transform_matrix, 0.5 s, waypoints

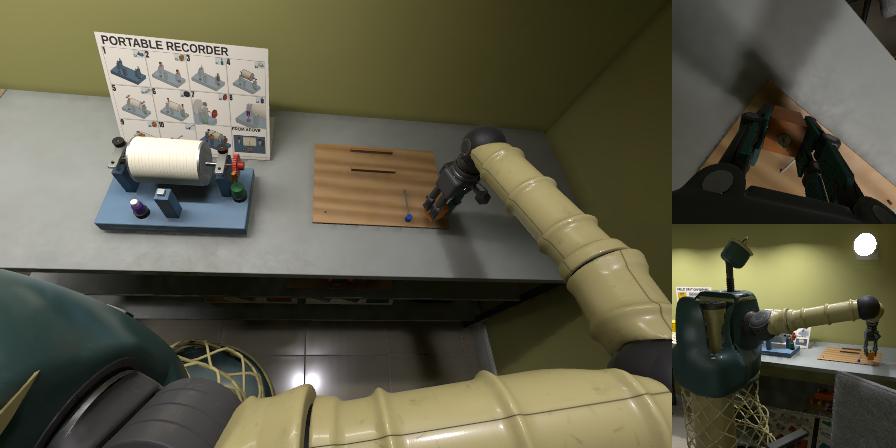R 703 -549 76, 0 0 -100, -63 77 0, 40. Base. Camera 156 -325 752, 51 4 -86, 27 -96 11
matrix: -0.774 -0.633 0.004 0.703 -0.633 0.774 0.003 -0.549 -0.005 -0.001 -1.000 0.076; gripper: 0.040
base: 0.000 0.000 0.000

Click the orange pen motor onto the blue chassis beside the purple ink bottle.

matrix: -0.645 -0.764 -0.002 0.667 -0.764 0.645 -0.002 -0.447 0.003 0.000 -1.000 0.142; gripper: 0.000
